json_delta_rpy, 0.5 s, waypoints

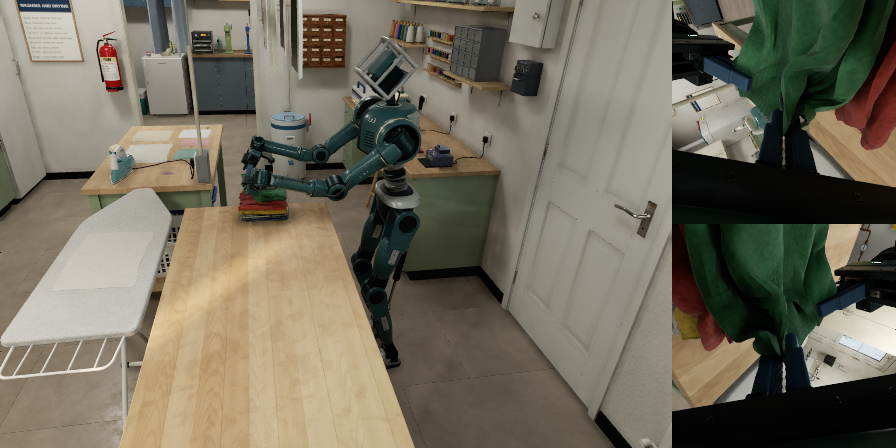R 650 -42 1038, 27 84 -47, -33 54 78, 5. L 650 64 1039, 29 -83 -47, 31 55 -78, 5. Base. Camera 622 1898 1790, -17 -87 -46, -98 18 2

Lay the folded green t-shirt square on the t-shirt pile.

{"right": {"position": {"x": 11.8, "y": -0.5, "z": -23.0}, "rotation": {"roll": 2.4, "pitch": 5.3, "yaw": -0.8}, "grip": 0.00}, "left": {"position": {"x": 11.4, "y": 2.1, "z": -23.4}, "rotation": {"roll": -2.5, "pitch": 5.0, "yaw": 0.4}, "grip": 0.00}, "base": {"forward": -0.3, "left": 0.3, "turn_left": 0.0}}
